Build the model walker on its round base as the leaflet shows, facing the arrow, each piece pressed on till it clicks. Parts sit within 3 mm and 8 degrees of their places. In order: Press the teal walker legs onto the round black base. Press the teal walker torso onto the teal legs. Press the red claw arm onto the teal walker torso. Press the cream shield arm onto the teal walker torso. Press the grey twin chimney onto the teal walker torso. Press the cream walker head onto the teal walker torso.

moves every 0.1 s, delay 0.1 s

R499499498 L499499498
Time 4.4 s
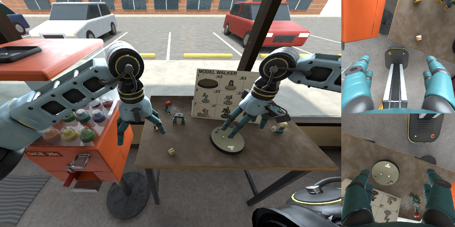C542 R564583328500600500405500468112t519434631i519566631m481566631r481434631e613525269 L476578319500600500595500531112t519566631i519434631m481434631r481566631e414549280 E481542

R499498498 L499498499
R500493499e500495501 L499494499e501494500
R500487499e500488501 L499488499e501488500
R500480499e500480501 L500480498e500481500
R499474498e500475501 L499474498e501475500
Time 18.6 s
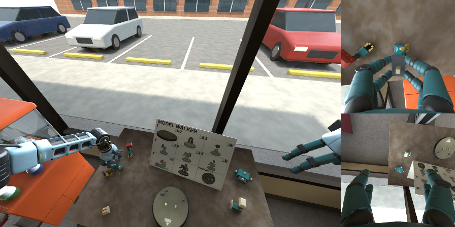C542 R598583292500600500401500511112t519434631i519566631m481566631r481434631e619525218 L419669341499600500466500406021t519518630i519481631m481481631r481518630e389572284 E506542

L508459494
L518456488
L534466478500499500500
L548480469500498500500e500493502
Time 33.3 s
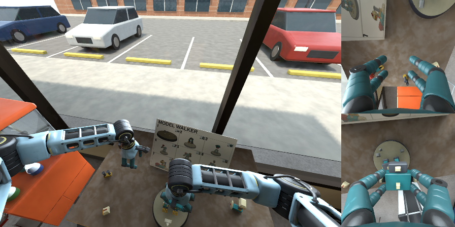C542 R503644288500600498593499465048t519468631i519532631m481532631r481468631e579598278 L454647331500600500479500402045t519530631i519469631m481469631r481530631e394569290 E506542

hold
hold
hold
R501500499501500501500
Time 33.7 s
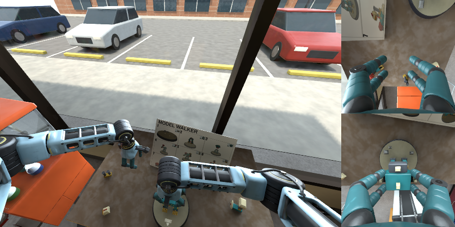C542 R498646290501600498598499478048t519468631i519532631m481532631r481468631e574597280 L455647331500600501479501402045t519530631i519469631m481469631r481530631e394569290 E506542

hold
hold
hold
R501499499
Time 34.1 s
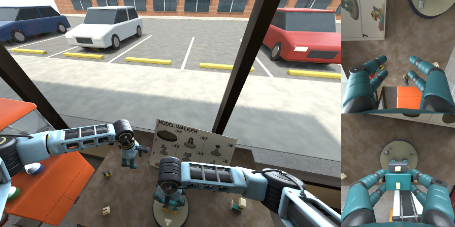C542 R498646290500600498598500478048t519468631i519532631m481532631r481468631e574597280 L454647331500600500479501402045t519530631i519469631m481469631r481530631e393569290 E506542

hold
hold
R502499499
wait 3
R502502500
R504504502
R504504502500499500500
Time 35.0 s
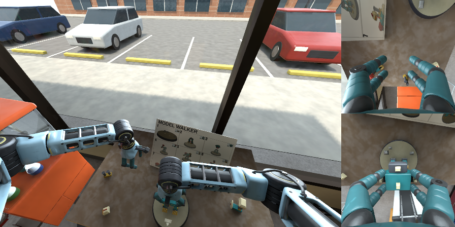C542 R498646291500600498598500478048t519468631i519532631m481532631r481468631e574597280 L454647331500600500479501402045t519530631i519469631m481469631r481530631e393569290 E506542

hold
hold
hold
hold
hold
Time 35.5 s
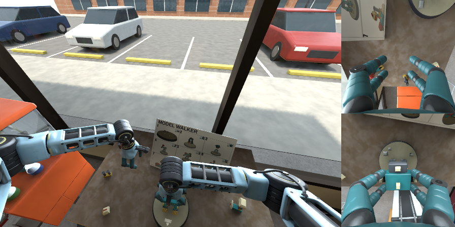C542 R499647291500600498598500479048t519468631i519532631m481532631r481468631e575597280 L454647331500600500479501402045t519530631i519469631m481469631r481530631e394569290 E506542

hold
R501501499
R501503499
R501505499
R502506499
R502506499
